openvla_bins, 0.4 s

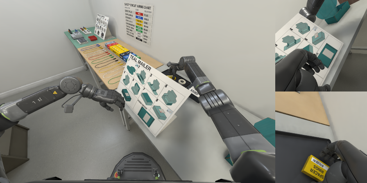R 290 -133 790, 0 67 74, -4 -74 67, 63, tips 15 8 124, 21 86 126, 4 86 125, -12 87 121, -27 88 109. L -111 91 478, 26 65 72, -96 17 20, 38, tips 15 -20 124, 21 -73 125, 4 -73 125, -12 -73 121, -28 -75 109. Base. Camera 1384, 0 -67 -75

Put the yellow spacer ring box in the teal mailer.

129 131 133 128 128 128 169 128 128 128 128 128 128 128 128 128 128 128 128 128 127 128 128 128 128 128 128 128 101 128 128 128 128 128 128 128 128 128 128 128 128 128 128 128 128 128 128
